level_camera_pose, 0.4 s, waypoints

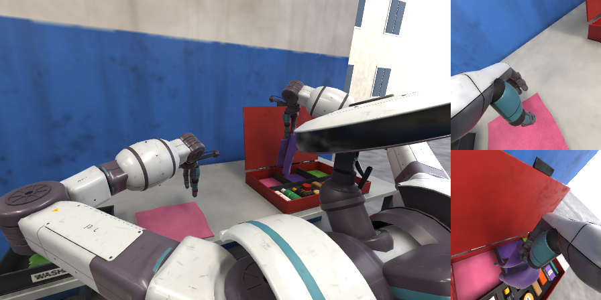R 345 229 1138, 0 100 0, 44 -1 90, 0, tips 21 42 153, 30 53 151, 4 61 155. L -135 429 864, 3 100 1, 35 0 -94, 65, tips 21 -15 154, 30 -101 155, 6 -100 155. Base. Camera 1361, 1 28 96, 100 -2 0
R586557534500600500544499590000t500500500i500500500m500500500 L466607466503600501535500406065t500500500i500500500m500500500 B500500500

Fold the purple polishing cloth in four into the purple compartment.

R585557533500600500536500593000t503523491i498490495m502491495 L465607466503600501531500405065t500501500i500499500
